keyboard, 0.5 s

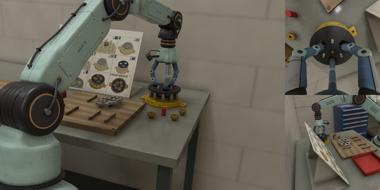R 109 327 1186, 0 100 0, -9 0 100, 54, tips 0 -35 146, 31 18 146, -30 17 147. Base. Camera 409, 2 31 95, 100 -6 0

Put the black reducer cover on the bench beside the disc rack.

> f15 x13 thumb 0 3 -1 index -4 -3 -1 middle 5 -2 -1
